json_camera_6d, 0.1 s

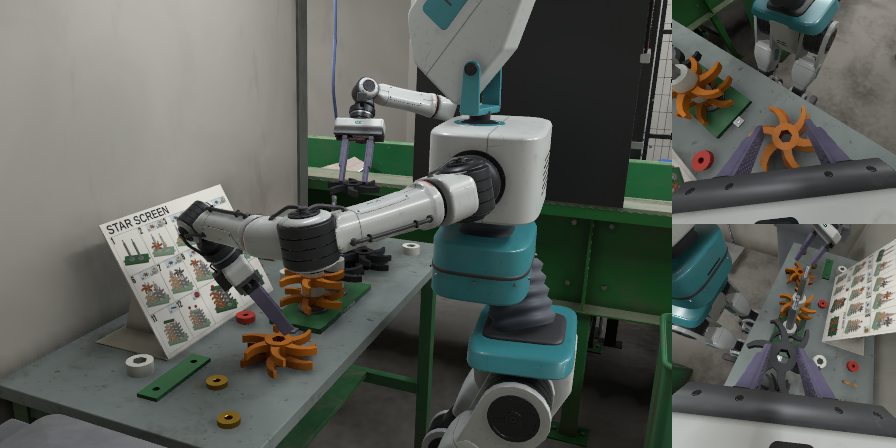R 44 -116 1704, -13 94 -31, -97 -7 22, 49. L -112 187 1303, 53 74 41, 34 26 -91, 76. Base. Camera 630, 1 -96 -27
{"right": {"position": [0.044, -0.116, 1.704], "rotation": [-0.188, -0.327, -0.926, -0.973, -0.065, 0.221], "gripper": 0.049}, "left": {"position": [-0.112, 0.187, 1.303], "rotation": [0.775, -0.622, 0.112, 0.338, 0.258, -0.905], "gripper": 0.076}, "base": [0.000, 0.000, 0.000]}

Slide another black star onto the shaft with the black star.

{"right": {"position": [0.031, -0.137, 1.659], "rotation": [-0.232, -0.335, -0.913, -0.957, -0.088, 0.276], "gripper": 0.039}, "left": {"position": [-0.112, 0.187, 1.303], "rotation": [0.775, -0.622, 0.112, 0.338, 0.258, -0.905], "gripper": 0.076}, "base": [0.000, 0.000, 0.000]}
